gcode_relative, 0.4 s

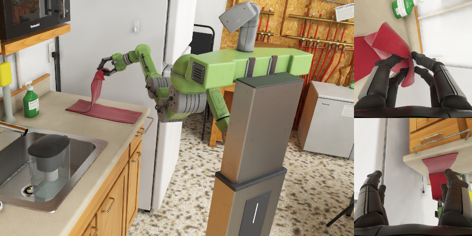R 592 -103 1021, 74 29 -61, -36 93 0, 126, tips 18 -74 147, 18 74 147, -18 74 147, -18 -74 147. L 828 205 1137, 65 60 -46, 48 15 87, 2, tips 19 2 146, 18 -16 148, -18 -4 147, -18 8 146. Camera -849 930 1709, 73 -55 -41, -56 -82 10

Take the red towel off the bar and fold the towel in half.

T1 G91 G1 X-0.1 Y-0.4 Z0.0
T2 G91 G1 X-22.6 Y-24.0 Z-38.9 A-4.6 B2.9 C2.3 S0.0
